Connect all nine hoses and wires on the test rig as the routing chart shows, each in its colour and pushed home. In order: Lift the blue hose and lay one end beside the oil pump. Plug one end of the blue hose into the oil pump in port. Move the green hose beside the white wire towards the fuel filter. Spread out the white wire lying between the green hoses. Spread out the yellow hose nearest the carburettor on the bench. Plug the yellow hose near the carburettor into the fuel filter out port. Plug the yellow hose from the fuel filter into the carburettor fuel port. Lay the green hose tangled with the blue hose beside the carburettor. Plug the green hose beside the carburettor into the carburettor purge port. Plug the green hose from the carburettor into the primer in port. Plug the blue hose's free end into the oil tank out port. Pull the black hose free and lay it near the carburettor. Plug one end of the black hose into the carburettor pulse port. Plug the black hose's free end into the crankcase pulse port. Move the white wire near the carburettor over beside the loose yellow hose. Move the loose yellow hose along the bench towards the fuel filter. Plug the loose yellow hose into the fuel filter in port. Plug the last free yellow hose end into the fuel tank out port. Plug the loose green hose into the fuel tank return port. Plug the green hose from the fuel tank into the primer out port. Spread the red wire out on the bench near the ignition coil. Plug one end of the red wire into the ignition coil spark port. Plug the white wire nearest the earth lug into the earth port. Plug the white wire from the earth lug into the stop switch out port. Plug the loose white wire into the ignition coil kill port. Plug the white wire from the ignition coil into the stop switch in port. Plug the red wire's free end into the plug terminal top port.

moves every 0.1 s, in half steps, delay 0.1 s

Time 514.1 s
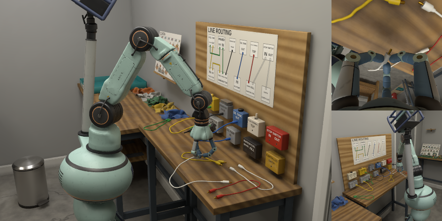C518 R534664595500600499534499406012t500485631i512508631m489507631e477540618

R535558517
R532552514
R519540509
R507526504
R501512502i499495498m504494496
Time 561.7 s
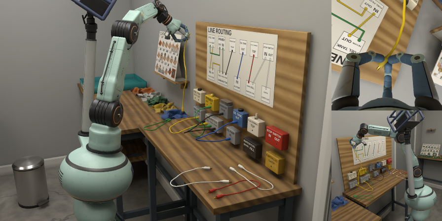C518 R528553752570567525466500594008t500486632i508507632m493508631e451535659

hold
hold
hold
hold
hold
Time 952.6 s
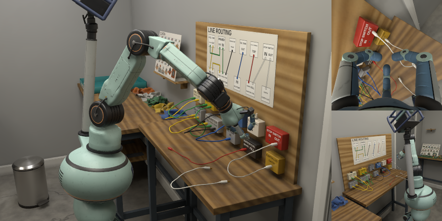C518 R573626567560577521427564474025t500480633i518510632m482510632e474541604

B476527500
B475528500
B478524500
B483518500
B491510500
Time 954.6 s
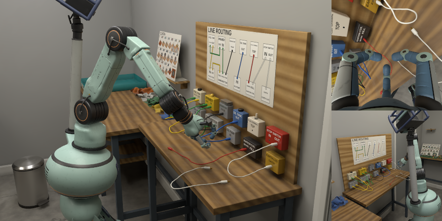C518 R539645589561576522429565474025t500480633i518510632m482510632e452538617

R443584542500500500500
R452566536
R465546526500498500500
R475530517
R488514507
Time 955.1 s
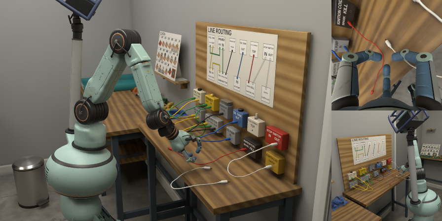C518 R526663599562575523429566474025t500480633i518510632m482510632e456541615

hold
hold
R500500500
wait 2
R514506501500506500500
R532516506500512500500
R549528510500516500500
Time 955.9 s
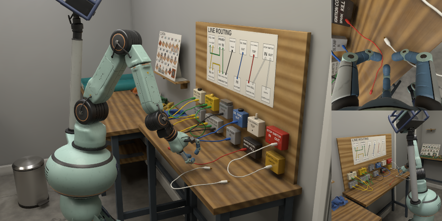C518 R526665599562576522429566475025t500480633i518510632m482510632e457541615

R559534510500520500500
R553540511500518500500
R541542510499514498500
R523536506499510498500
R506528501
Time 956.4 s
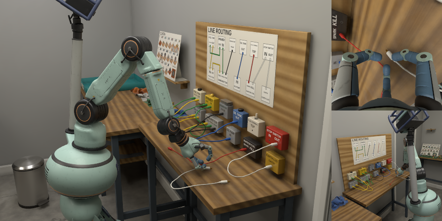C518 R539675602564576512426566486025t500480633i518510632m482510632e468549616

R500516500
hold
hold
hold
hold
R499504498500502500500
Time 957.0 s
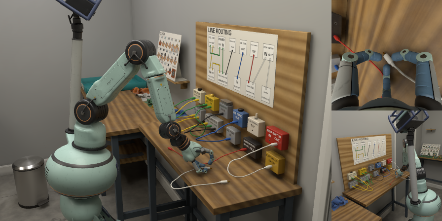C518 R540679602565575511426566488025t500480633i518510632m482510632e471552616

R499506498500504500500
R499506498
hold
Rt500505500i496499501m505499501
R500504500500502500500m509497501
Ri495499500m505500500
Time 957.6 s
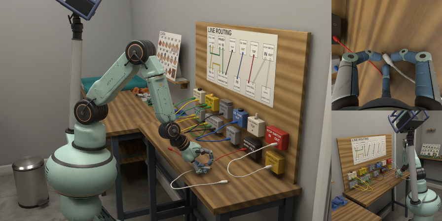C518 R540679601565575510425566489024t500480633i518508632m481508632e472552616

R502504500500500500500t500504500i495499500m506499500
Rt500504500i495499500
Rt500504500i499501500m501501500
Rt500500499i497500498m503500498
Rt500502497i493498495m507497495
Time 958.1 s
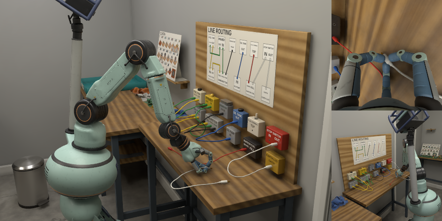C518 R540679601565576509425565489011t500487633i513505633m488506633e472552616

Rt500505495i489495492m511495492
R500502500i488495492m511495492
Ri489496493
Rm511495492
Rt500504498
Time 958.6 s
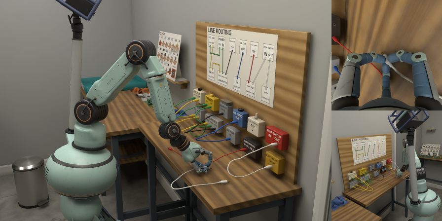C518 R540679601565575510425566489008t500489630i512505631m488505632e472552616

R500502502502500492500
R500500500502500484500
R499498498503500480500
R500496500503500478500
R500496500504500476500
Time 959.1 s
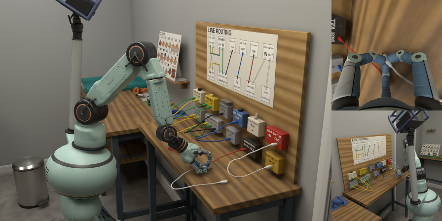C518 R540679601570570510430571490008t500489630i512504631m488504632e473554614

R500496500503500478500m512496491
R498492500501500486500
R500486500
R500480500501500502500
R500476500500500508500
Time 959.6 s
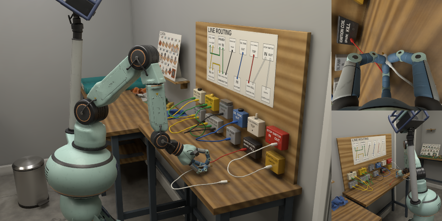C518 R540677601581558512443582492008t500489630i512504631m488504632e474556611

R500476500498500510500
R500478500498500508500t500503499
R500484500
R500492498500500502500i489497493m513496491
R500496500
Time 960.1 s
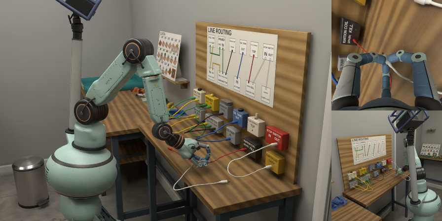C518 R540671601577562511438578491008t500489630i512504632m488504632e469550614

R502498500
hold
hold
R511500505500498500500
R526500510500496498500
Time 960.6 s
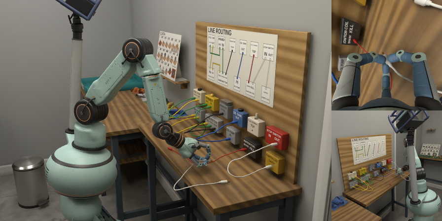C518 R540670601577563511438578491008t500489630i512505632m488505632e469550615

R544502515501494496500m513496490
R555502517501492494500
R567502520502490492500
R577500523502488490500
R581502524502488490500
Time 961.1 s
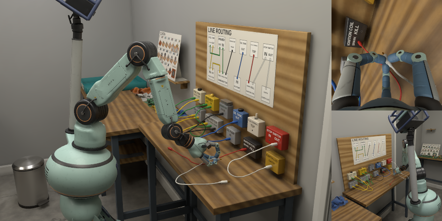C518 R553671606579559517442580488008t500489630i512505632m488505632e474554616

R579502521502488492500
R575500520502490492500t500502499
R569500521502492492500
R561500519501492494500
R552500517501494496500
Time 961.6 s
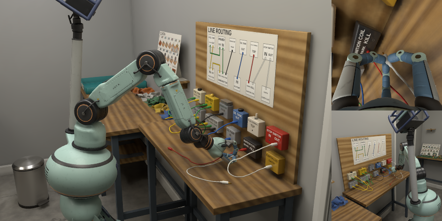C518 R572671611580554525449584484008t500489630i512505632m488505632e482563616

R540500514
R529500509t500506497i488495493m513495492
R515500506500500498500
Ri488495492
Ri487495492m514494491
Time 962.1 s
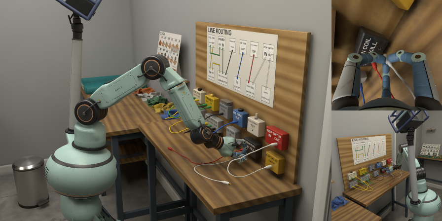C518 R584671615581552529451586483008t500490630i512505632m488505633e486568617

hold
hold
R504498499500500498500
R508496500503502495500i488495492m513495491
R510494500503502495500t500505498m512495492
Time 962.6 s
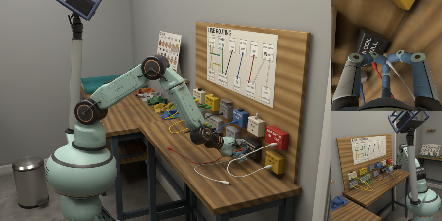C518 R584671615581551529452586483007t500490630i512505633m489505633e486568617

R510496502501500494500t500504498i489496493
R507498504m511496492
R505502505t500503499i490496494m510496493
R503504505t500502499i491497495m510497494
R503506505m509497494
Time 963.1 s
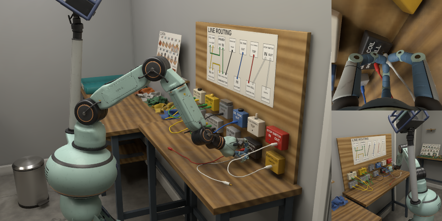C518 R586670616583547529455588485007t500491630i512505633m489505634e487570617

R503504503i492497496m508497495
R503502503t500501500i493498496
R506498501501500496500
R506496501501500494500m507498496
R504496501501500494500
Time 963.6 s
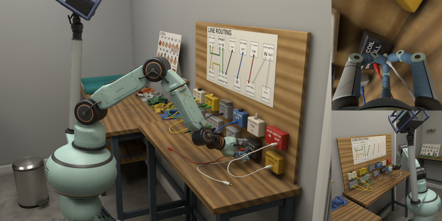C518 R587670617583547529456588485007t500491630i512505633m488505634e488570618

R504496501503500495500
Ri494498497
R504498501500500498500t500499500i494499497m506498496
Ri495499497m506499497
Rt500499501i495499498
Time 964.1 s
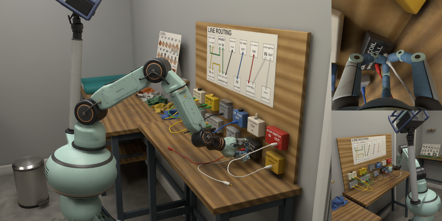C518 R587670617585543530459590486007t500491631i512505633m488505634e488571617

Rt500499502i497501500m503501499
R500500500i497501499
Ri496501499m503501498
Rm504501498
Ri495500498m505500497
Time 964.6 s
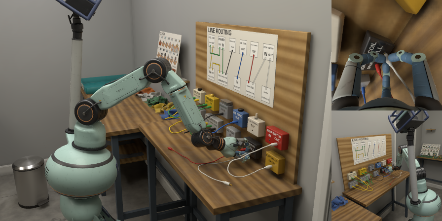C518 R587669617585543530459590486009t500489633i512506634m488506634e488571617

hold
Ri494499498m506500497
R502500500i494499497
R503498503m507500497
Ri493499497m507499496
Ri493498497m508499496
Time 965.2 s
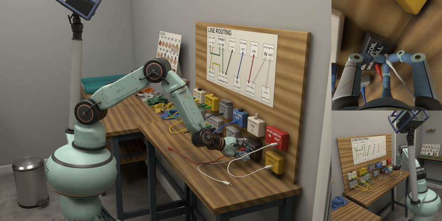C518 R588669617585543530459590486009t500489633i512507634m488506634e488571617

Ri493498496m508499495
Ri492498496
Rm509498495
hold
Ri491498495
R504498501m510498495
Ri490497495m510498494
R505498503m511498494
R507500504i490497494
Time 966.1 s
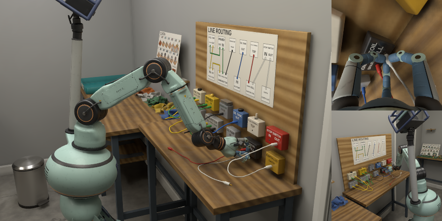C518 R588669617585543530459590486009t500489633i512506633m488506634e488571617

R507500504m511497493
R507498504i489497494m512497493
Ri489497494
R507498504
Ri488496493m513497492
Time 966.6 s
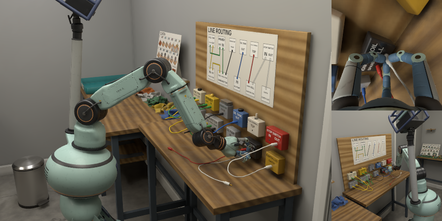C518 R588669617585543530459590486009t500489633i512506633m488506633e488571618

R509498504
Ri487496493
Rm514496492
hold
Ri486496492m514496491
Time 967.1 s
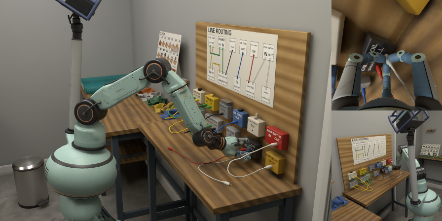C518 R589669617585543530459590486009t500489633i512506633m488507633e488572618

Ri486495492m515495491
hold
Rt500505499i493498496m507498496
R507498504500500498500t500505500i497499499m503499499
Rt500505500i498499499m502499499
R507500504500500498500t500501499i497498498m503498498
Rt500508493i487492490m513492490
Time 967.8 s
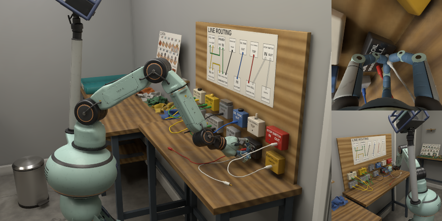C518 R589669617585543530460591486007t500494633i512507634m488507634e489572618

R504502501500500498500t500514488i478487481m522487481
R504500501t500518484i474485474m526485474
R505500503500500498500
hold
R505500505t500517486
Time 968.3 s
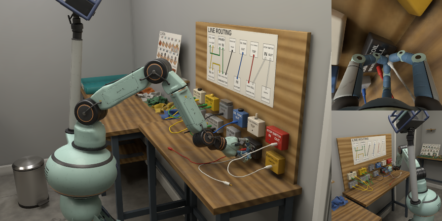C518 R589669617586541530461591486006t500495631i512507634m488508634e489572618

R505502505
R507504504
R508504502
R506500499
R506498499
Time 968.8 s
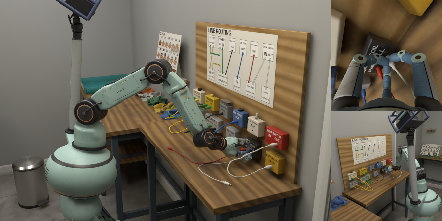C518 R590669618586541530461591486005t500498629i512508635m488508634e489573618

R508496502t500513490
R507496504500500498500
R507498506
hold
R507500504
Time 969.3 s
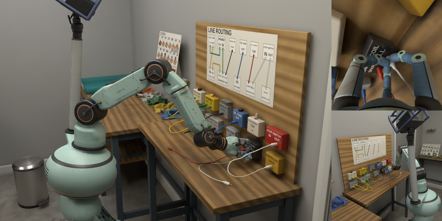C518 R590669618586542530461591486004t500500626i512508635m488509635e489573618

hold
R507500504
hold
Rt500510494i473484472m526483472
hold
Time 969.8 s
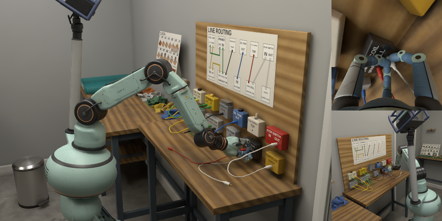C518 R590669618586542531461591486004t500501625i512508635m488509635e489573618

hold
hold
Rt500508495m526483473
R502498500501500496500t500502499i479487480m520487480
R494500499505500489500t500489505i492495491m507495492
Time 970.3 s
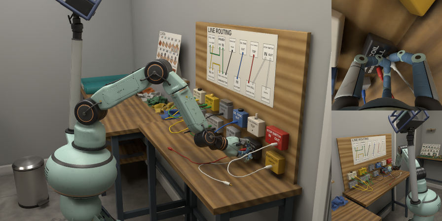C518 R591669618586542531461591486004t500502625i512508635m488508635e489573618

R485502494507500479500t500482507i503501497m497501497
R478504490508498477500t500480508i504503498m495503498
R474504490507498479500t500486504i505505499m495505499
R483502494505500487500t500495501m495504500
Ri501501500
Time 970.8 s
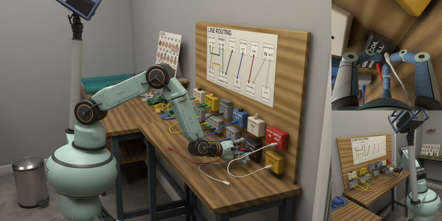C518 R586669616591526533476597491022t500480633i516509632m484509632e491577614

Rm498502501
Rt500501500
hold
Rt500505500i496498500m503498500
hold
Rt500504500i496498500m504497500
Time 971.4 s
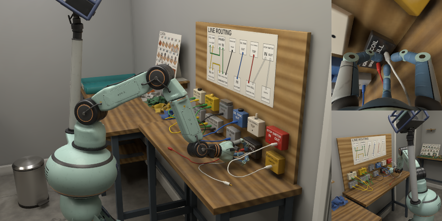C518 R586669616591525533477597491023t500482632i516509632m482511633e491578614

Rt500504500i496498500m504497500
Ri496498500m504497500
Rt500504500i496497500m504497500
Rt500504500i496497500m504497500
Rt500504500i496497500m504498500
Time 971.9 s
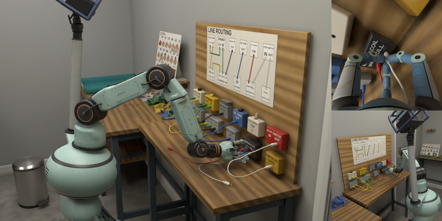C518 R586669616591525533477597491008t500489632i510506633m488507633e491578614

Rt500504501i500501500m500501500
Rt500504500m500501499
Rt500500499i498499499m503499499
R504500501t500502498i493496496m507496496
R505498503
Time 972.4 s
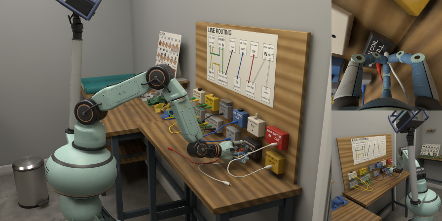C518 R586669616591525533477597491006t500493632i510506633m488507633e491578614

R509496504i493496496
R511494505
R513496505
hold
R515498508
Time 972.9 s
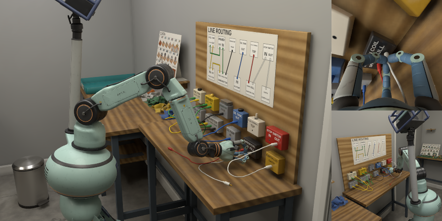C518 R586669616591525533476597491005t500493632i510506633m488507633e491577614

R516500510
R517502508
R517502506
R517500504
R516496504
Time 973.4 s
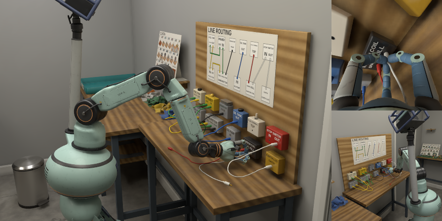C518 R588669617591525533476597491005t500493631i510506633m488507633e491578614

R511492505
R511492507
Rt500502499m508495496
R511496507i491495495m509495495
Rt500502498i491494494m509494494
Rt500503498i490494494m510494494
Rt500501499i493495496m507495496
hold
R509496506
R501496504
